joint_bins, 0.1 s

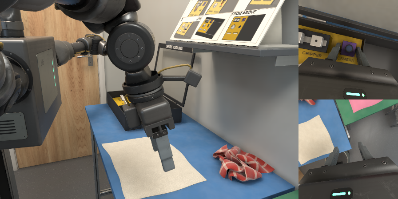R joints 148 61 -125 140 -77 15 -16, 396 -379 212, 26 0 -97, 0 -100 0, 60. L joints 104 63 -119 107 -49 -26 -43, 592 455 54, 58 9 -81, 15 -99 0, 49. Torso joints 644. Base. Camera 288 -730 434, 22 93 -30, 97 -23 1

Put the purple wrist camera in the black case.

128 128 128 128 128 128 128 140 130 128 129 128 125 129 129 113 128 128 128 128
